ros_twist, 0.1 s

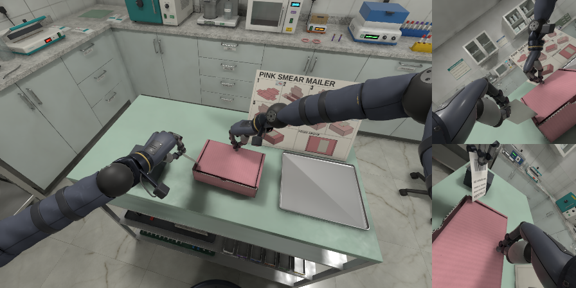R 599 -81 957, 1 1 -100, 53 85 2, 0, tips 16 53 120, 24 46 124, 6 48 123, -10 43 56, -22 42 51. L 513 112 1043, 50 -28 -82, -72 39 -57, 0, tips 15 -36 123, 23 -48 125, 6 -49 124, -10 -40 59, -21 -40 54. Base. Head 0 49. Camera 127 0 1515, 66 0 -75, 0 -100 0

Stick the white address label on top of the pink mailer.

right_twist: {linear: {x: 0.000, y: 0.000, z: 0.000}, angular: {x: 0.00, y: 0.00, z: 0.00}}
right_gripper: {position: 0.000}
right_thumb: {thumb_x: -0.001, thumb_y: -0.010, thumb_z: 0.010}
right_index: {index_x: 0.000, index_y: 0.000, index_z: 0.000}
right_middle: {middle_x: 0.000, middle_y: 0.000, middle_z: 0.000}
right_ring: {ring_x: 0.000, ring_y: 0.000, ring_z: 0.000}
right_little: {little_x: 0.000, little_y: 0.000, little_z: 0.000}
left_twist: {linear: {x: 0.000, y: 0.000, z: 0.000}, angular: {x: 0.00, y: 0.00, z: 0.00}}
left_gripper: {position: 0.000}
left_thumb: {thumb_x: 0.000, thumb_y: 0.000, thumb_z: 0.000}
left_index: {index_x: 0.000, index_y: 0.000, index_z: 0.000}
left_middle: {middle_x: 0.000, middle_y: 0.000, middle_z: 0.000}
left_ring: {ring_x: 0.000, ring_y: 0.000, ring_z: 0.000}
left_little: {little_x: -0.004, little_y: -0.011, little_z: -0.014}
cmd_vel: {linear: {x: 0.000, y: 0.000}, angular: {z: 0.00}}
head: {pan: 0.00, tilt: 0.00}
